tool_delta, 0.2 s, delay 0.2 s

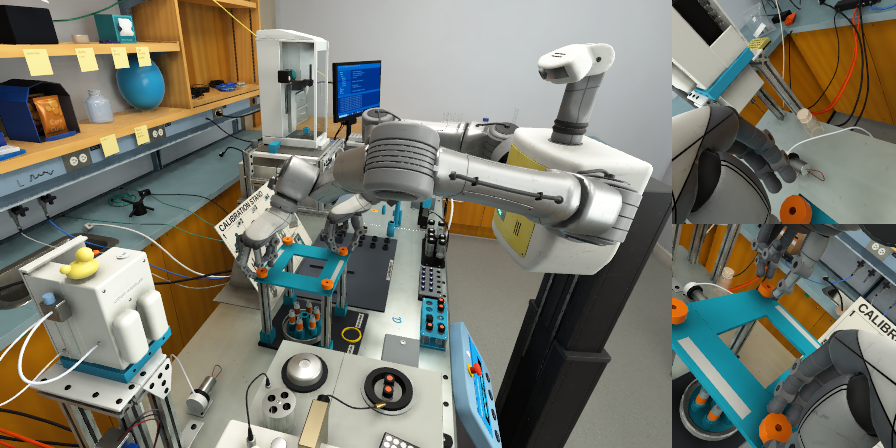R 33 495 817, 0 100 -6, -100 -1 -7, 20, tips 16 32 134, 26 68 135, 7 68 135, -12 46 60. L -165 486 709, 0 100 2, 67 -1 74, 39, tips 14 -23 134, 25 -79 135, 7 -78 135, -11 -43 71. Base. Camera 731, 1 46 89, 100 -3 0

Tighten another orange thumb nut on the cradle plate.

R502500500496497555485t500515496i499492498m499494498 L498500501502498482499t500500500i500500500m500500500r500500500 B500500500
